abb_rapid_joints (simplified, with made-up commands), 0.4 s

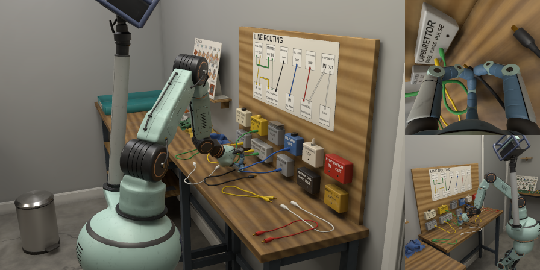R joints -44 38 119 -138 43 -20, 476 349 26, 79 19 -59, -57 -14 -81, 6, tips 0 -6 128, 12 4 133, -12 6 133. Torso joints 280. Base. Camera -280 -1251 714, 32 90 -29, 94 -35 -2
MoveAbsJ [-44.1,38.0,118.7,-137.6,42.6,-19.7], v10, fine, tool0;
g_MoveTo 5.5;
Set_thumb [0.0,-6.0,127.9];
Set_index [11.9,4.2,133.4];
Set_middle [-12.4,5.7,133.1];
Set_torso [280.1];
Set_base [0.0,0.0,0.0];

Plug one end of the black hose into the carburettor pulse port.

MoveAbsJ [-44.0,34.8,118.1,-132.8,37.3,-25.2], v50, fine, tool0;
g_MoveTo 0.0;
Set_thumb [0.0,-6.0,129.1];
Set_index [1.9,0.8,126.7];
Set_middle [-3.3,1.8,127.2];
